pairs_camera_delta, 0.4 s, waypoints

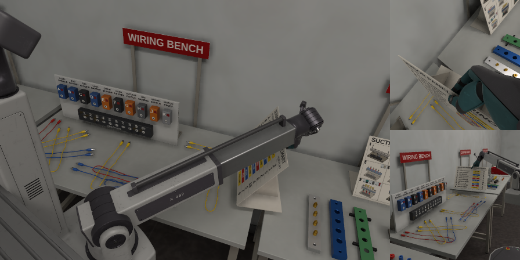R 361 24 1270, -67 9 74, 67 51 54, 0, tips 15 40 122, 20 52 120, 5 52 122, -13 50 119, -28 60 108. Base. Camera 1047, 6 -81 -58

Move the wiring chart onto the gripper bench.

position x=+67 y=+35 z=+7 rotation rx=-0.9 ry=+7.4 rz=+5.5 thumb thumb_x=+4 thumb_y=+31 thumb_z=-17 index index_x=+0 index_y=-16 index_z=-7 middle middle_x=+0 middle_y=-8 middle_z=-4 ring ring_x=+1 ring_y=-4 ring_z=-2 little little_x=+0 little_y=+0 little_z=+0 | base forward=+0 left=+0 turn_left=+0.0
